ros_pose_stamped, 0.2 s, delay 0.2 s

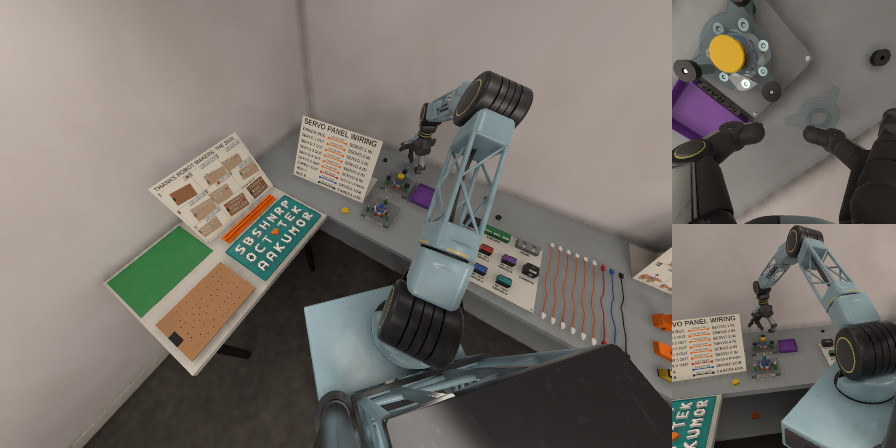R 784 -416 83, 0 0 -100, 99 -10 0, 47, tips 0 -36 158, 30 124 157, 0 34 160, -30 124 157. Base. Camera 9 186 872, 54 -13 -83, -24 -97 0
pose: {position: {x: 0.7839, y: -0.4161, z: 0.0829}, orientation: {x: 0.743, y: 0.670, z: 0.000, w: 0.002}}
gripper: {position: 0.0467}
thumb: {thumb_x: 0.0000, thumb_y: -0.0359, thumb_z: 0.1576}
index: {index_x: 0.0303, index_y: 0.1245, index_z: 0.1572}
middle: {middle_x: 0.0000, middle_y: 0.0341, middle_z: 0.1602}
ring: {ring_x: -0.0303, ring_y: 0.1242, ring_z: 0.1568}
base: {forward: 0.0000, left: 0.0000, turn_left: 0.000}

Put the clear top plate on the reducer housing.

pose: {position: {x: 0.8466, y: -0.4393, z: 0.0519}, orientation: {x: 0.586, y: 0.810, z: 0.000, w: 0.005}}
gripper: {position: 0.0474}
thumb: {thumb_x: 0.0000, thumb_y: -0.0364, thumb_z: 0.1579}
index: {index_x: 0.0303, index_y: 0.1242, index_z: 0.1575}
middle: {middle_x: 0.0000, middle_y: 0.0339, middle_z: 0.1600}
ring: {ring_x: -0.0303, ring_y: 0.1239, ring_z: 0.1572}
base: {forward: 0.0001, left: 0.0000, turn_left: 0.000}
